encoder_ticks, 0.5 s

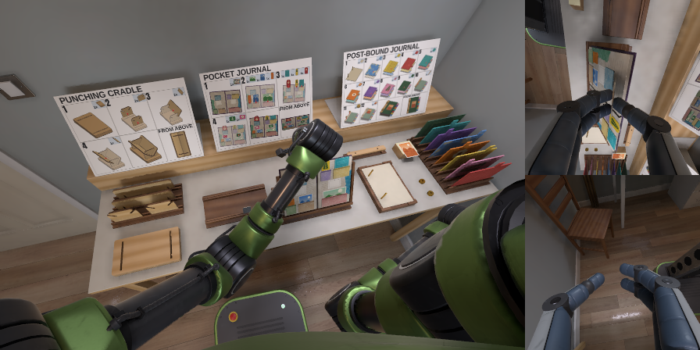R joints 66 -5 115 128 80 5, 59 -604 998, -71 -1 -71, 3 100 -4, 21, tips 0 -20 145, 12 18 147, -12 18 146. L joints -52 31 92 -31 -91 -132, 495 -215 1082, 6 -8 -99, 100 6 5, 0, tips 0 8 145, 12 -7 146, -12 -6 146. Torso joints 712. Base. Camera 100 -15 1704, 52 -9 -85, -18 -98 0
2801,1987,3352,3508,2957,2100,21,0,-20,145,12,18,147,-12,18,146,1459,2396,3091,1690,1016,543,0,0,8,145,12,-7,146,-12,-6,146,712,0,0,2048

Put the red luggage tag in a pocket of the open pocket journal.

2801,1987,3352,3508,2957,2100,21,0,-20,146,12,19,147,-12,19,146,1469,2398,3072,1695,1034,544,0,0,3,143,12,-3,145,-12,-2,145,712,0,0,2048
